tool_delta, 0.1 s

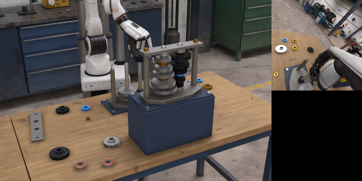R 6 624 1738, 0 100 0, 91 0 -42, 41, tips 22 34 176, 34 95 178, 8 98 178, -14 61 80, -31 59 72. Base. Camera 1676, -1 43 91, 100 2 0

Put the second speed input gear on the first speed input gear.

R500500503500500500485t500526493i498487496m501485494r500500500l501500500 B500500500
